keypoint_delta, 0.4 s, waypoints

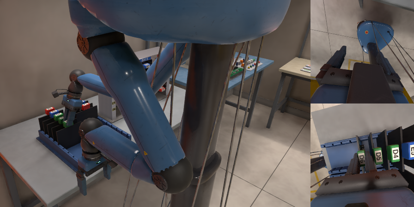R -387 650 1035, -23 94 -26, -75 0 66, 20. L -179 668 668, 0 100 0, 65 0 76, 94. Base. Camera 792, 2 45 89, 100 -5 0

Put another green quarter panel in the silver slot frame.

R511427502479499515508498489 L500500500 B500500500
